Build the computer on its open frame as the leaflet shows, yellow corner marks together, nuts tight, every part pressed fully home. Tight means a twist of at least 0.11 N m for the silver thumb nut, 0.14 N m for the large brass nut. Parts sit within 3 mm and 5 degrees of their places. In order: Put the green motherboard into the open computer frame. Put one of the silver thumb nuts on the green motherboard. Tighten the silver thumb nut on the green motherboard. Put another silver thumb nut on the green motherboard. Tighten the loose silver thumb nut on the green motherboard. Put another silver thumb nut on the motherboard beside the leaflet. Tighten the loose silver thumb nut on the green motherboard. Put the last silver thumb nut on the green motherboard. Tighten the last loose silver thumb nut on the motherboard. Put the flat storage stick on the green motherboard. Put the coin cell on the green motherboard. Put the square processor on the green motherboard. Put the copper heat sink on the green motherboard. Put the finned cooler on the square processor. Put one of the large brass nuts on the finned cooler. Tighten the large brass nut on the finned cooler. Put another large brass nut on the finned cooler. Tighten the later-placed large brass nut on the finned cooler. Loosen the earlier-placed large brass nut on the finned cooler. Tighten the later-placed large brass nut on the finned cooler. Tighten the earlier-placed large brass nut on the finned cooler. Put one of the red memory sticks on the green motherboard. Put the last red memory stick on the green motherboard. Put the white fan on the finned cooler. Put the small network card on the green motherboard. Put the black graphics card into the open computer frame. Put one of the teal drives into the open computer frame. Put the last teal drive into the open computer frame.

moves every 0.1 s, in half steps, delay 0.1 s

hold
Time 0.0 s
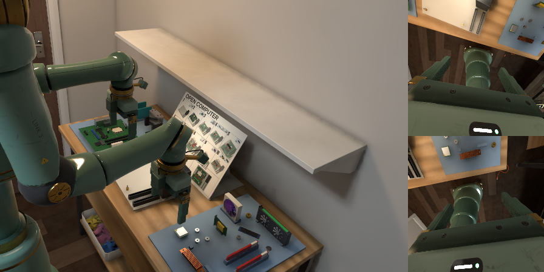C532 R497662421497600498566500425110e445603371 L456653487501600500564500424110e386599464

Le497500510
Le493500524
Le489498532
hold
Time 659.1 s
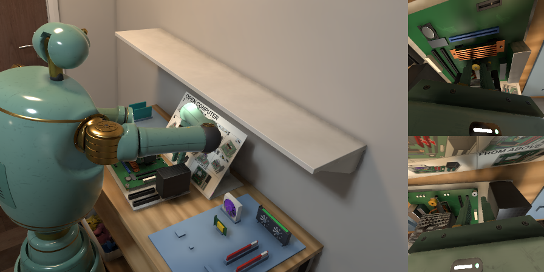C532 R497718546478596481571502429024e520647487 L458728560529596503486501599018e380694587

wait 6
L498500501500494500500
L498500501500488500500
L500500500501482502500
L500500500501478502500
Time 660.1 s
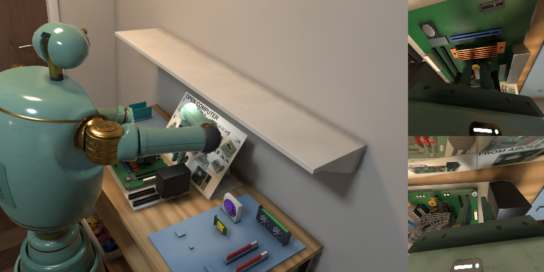C532 R497718546478596481571502429024e520647487 L457728560528596505480501598018e380694587

L500500500500474500500
L501500502499474498500
L501500502500478500500
L500500500502484499500
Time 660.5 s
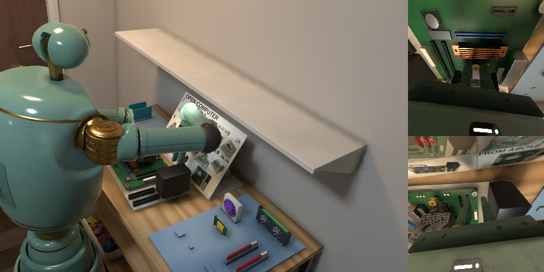C532 R497718546478596481571502429024e520647487 L457728560527596510463501593018e382694586

hold
L500500500500498500500
hold
hold
L502500499500494500500
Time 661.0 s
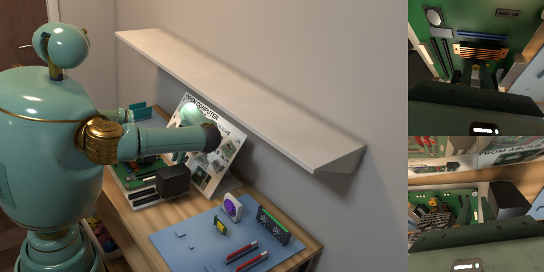C532 R497718546478596481571502429024e520647487 L457728560526596512458500591018e383694585

L502500499500488500500
L502500499500482500500e507506491
L502498499500476500500
L500498500499474498500
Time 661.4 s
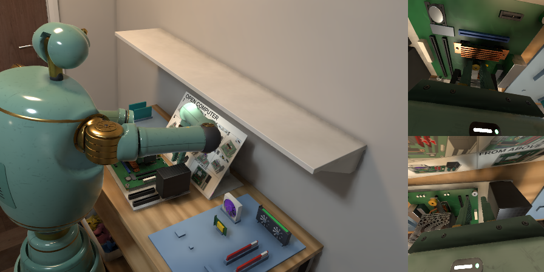C532 R497718546478596481571502429024e520647487 L456728559525596514451500587018e384695584

L502500499499474498500
L503500501500480500500
L503500501500486500500
hold
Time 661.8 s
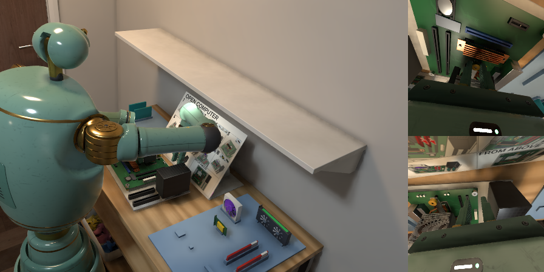C532 R497718546478596481571502429024e520647487 L456728559522596518436500577018e386695583

L501500502501496497500
hold
hold
L500500500500494500500
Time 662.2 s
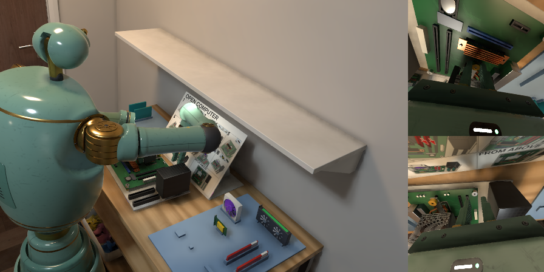C532 R497718546478596481571502429024e520647487 L456728559522596519433501574018e387695583

L500500500500488500500
L500500500500480500500
L500500500500474500500
L500500500500472500500e513502489
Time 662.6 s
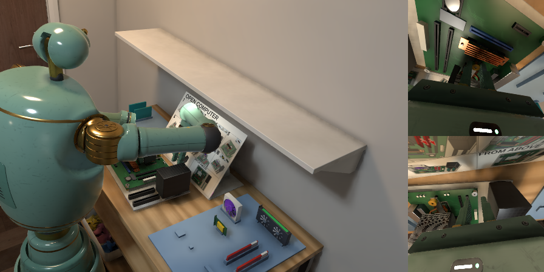C532 R497718546478596481571502429024e520647487 L455728559520596521427501568018e388695582

L500500500500474500500
L500500500500478500500
L500500500500484500500
hold
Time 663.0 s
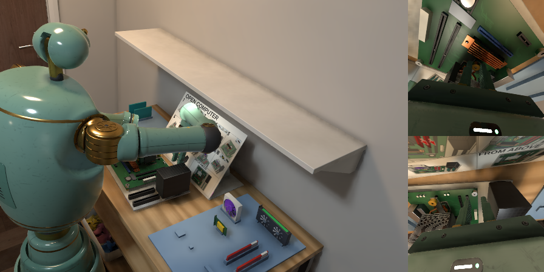C532 R497718546478596481571502429024e520647487 L455728558515596524415500553018e390694581

hold
hold
L500500500500500500514
L500500500500500500506
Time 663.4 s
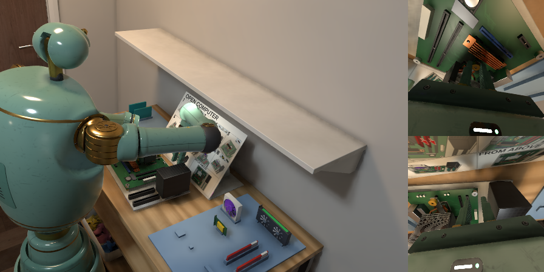C532 R497718546478596481571502429024e520647487 L455728558515596524414500550018e391694580

hold
hold
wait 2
L500500500500502500500
L500500500500508500500
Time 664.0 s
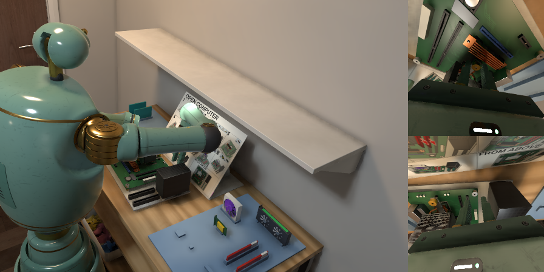C532 R497718546478596481571502429024e520647487 L455728558515596524414500550024e391694580

L500498500500516500500
L499498498500524500500
L497500499500530500500
L498500501499530498500
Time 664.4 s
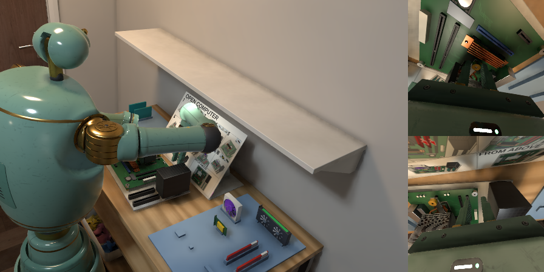C532 R497718546478596481571502429024e520647487 L455728559517596522420500560024e390695581

L500498500499528498500
L500498500500530500500
L500498500500526500500
L500498500500520500500e490504502
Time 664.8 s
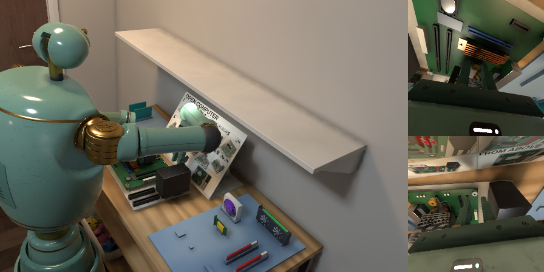C532 R497718546478596481571502429024e520647487 L456728559522596518436501577024e386695583

L502498499500512500500
L502500499
L505500502
L506498504
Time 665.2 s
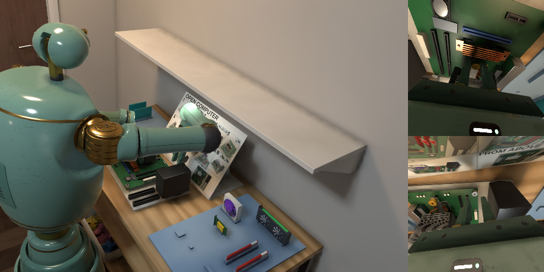C532 R497718546478596481571502429024e520647487 L457728560524596515444501583024e385695583

L504498500
L504500494
L503500492
L499500492
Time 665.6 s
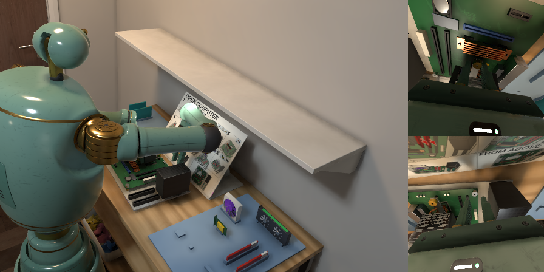C532 R497718546478596481571502429024e520647487 L458728560524596516444500583025e386695583

L496500491
L491500488
L490500487
L490500487
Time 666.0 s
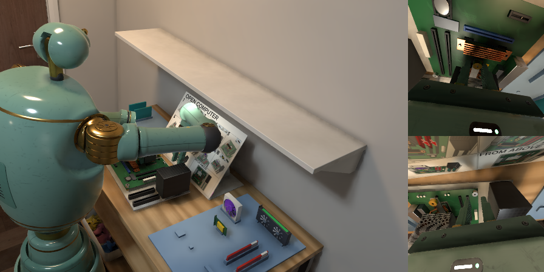C532 R497719546478596481571502429024e520647487 L457728559524596516444500583025e386695583

L492500490
L493500499
L493498503
L491498510
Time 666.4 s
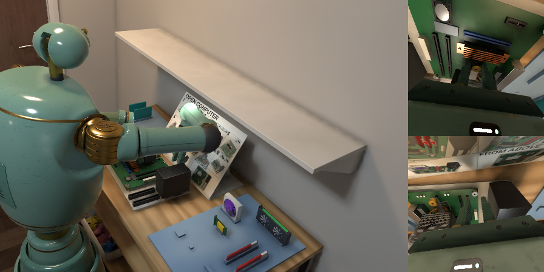C532 R497718546478596481571502429024e520647487 L456729558524596516444500583024e385695583

L494500511
L499500507
L503500507
L506500510502500499500
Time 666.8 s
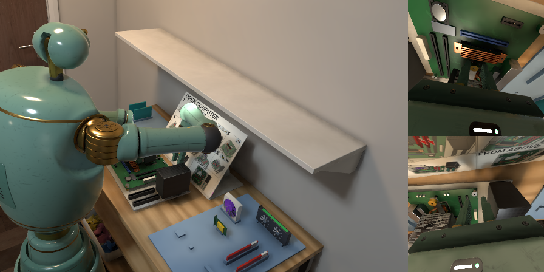C532 R498718546478596481571502429024e520647487 L455728559524596515444501583025e383695584

L507500512
L506500510
L507498506
L507498501
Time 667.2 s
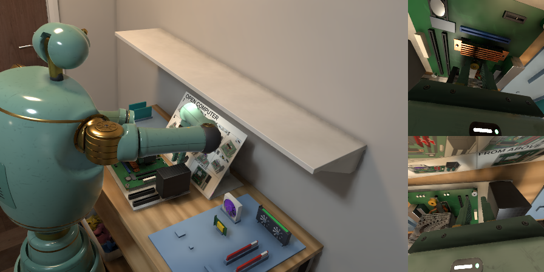C532 R497718546478596481571502429024e520647487 L456728560524596515445501583025e384695584

L507500495
L506500489
L504498490
L500498494
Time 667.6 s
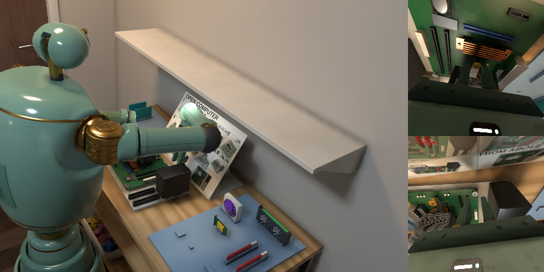C532 R497718546478596481571502429024e520647487 L458728560524596515444501583024e386695583

L496498491
L491498488
L490498487
L491498488
